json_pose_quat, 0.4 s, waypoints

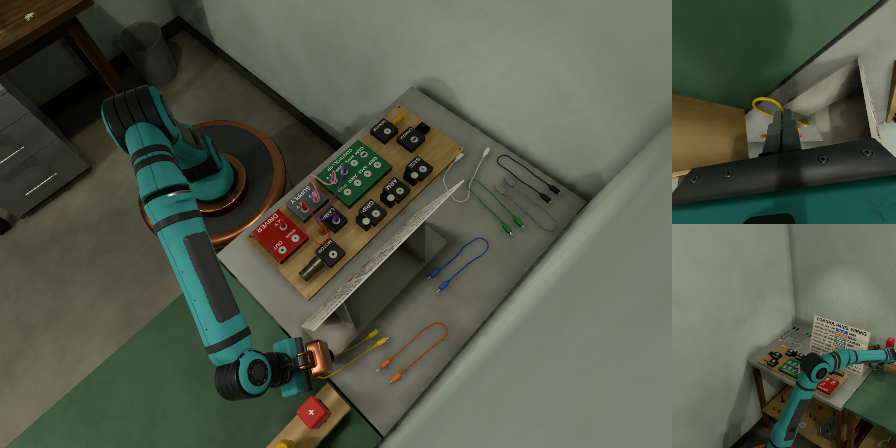R 898 7 23, 15 61 -77, -94 34 9, 1. Camera 1059 23 1019, -39 18 -90, 55 84 -7
{"arm": {"position": [0.898, 0.007, 0.023], "rotation": [0.248, -0.529, 0.779, 0.226], "gripper": 0.001}}

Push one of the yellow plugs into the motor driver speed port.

{"arm": {"position": [0.893, -0.003, 0.024], "rotation": [0.249, -0.523, 0.782, 0.232], "gripper": 0.000}}
